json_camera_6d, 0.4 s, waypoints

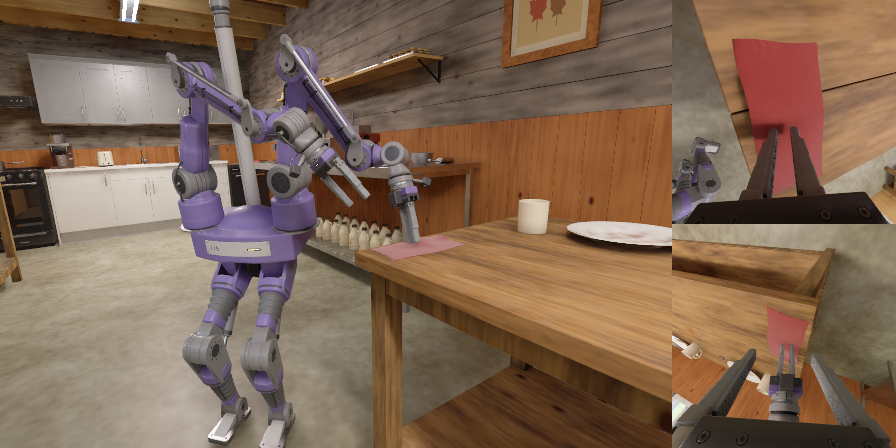R 51 -66 909, 67 73 16, -41 18 90, 80. L 212 40 978, 19 98 -11, 41 -18 -90, 17. Camera 1021, -4 -98 -21
{"right": {"position": [0.051, -0.066, 0.909], "rotation": [-0.622, 0.665, -0.414, -0.408, 0.176, 0.896], "gripper": 0.080}, "left": {"position": [0.212, 0.040, 0.978], "rotation": [0.893, -0.128, 0.432, 0.407, -0.178, -0.896], "gripper": 0.017}}

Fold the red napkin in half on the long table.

{"right": {"position": [0.051, -0.068, 0.909], "rotation": [-0.621, 0.666, -0.413, -0.408, 0.175, 0.896], "gripper": 0.080}, "left": {"position": [0.211, 0.041, 0.978], "rotation": [0.893, -0.126, 0.432, 0.407, -0.179, -0.896], "gripper": 0.023}}
